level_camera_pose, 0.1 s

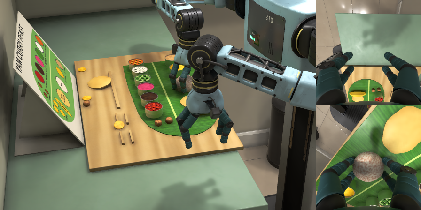R 62 808 1505, -7 100 5, -56 0 -83, 59, tips 19 -38 131, 19 37 131, -19 37 131, -19 -38 131. L 88 714 1050, 0 100 -1, -98 0 -20, 69, tips 18 43 131, 19 -43 131, -19 -43 131, -19 42 131. Base. Camera 843, -2 51 86, 100 3 0
R515702626493600505444500417059t500500500i500500500m500500500r500500500 L522678513500600499402500480069t500500500i500500500m500500500r500500500 B500500500

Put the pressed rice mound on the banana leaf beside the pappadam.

R515702626493600505444500417061t500498500i500502500m500502500r500498500 L522678513500600499402500480070m500499500r500501500
